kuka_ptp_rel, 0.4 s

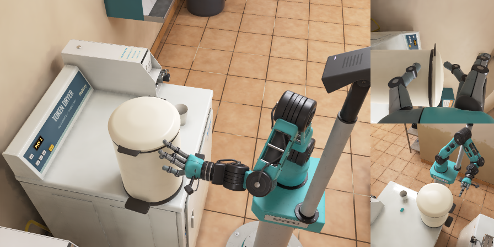R joints -70 21 116 76 -9 43, 440 306 352, 100 -6 -7, 7 3 100, 44, tips 0 -30 122, 19 83 111, 0 28 123, -19 83 111. Camera 186 970 1311, 18 -65 -74, -97 -24 -3

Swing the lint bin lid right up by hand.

PTP_REL {A1 0.57, A2 2.27, A3 -0.60, A4 2.95, A5 -2.07, A6 3.93}
GRIP(43.7)
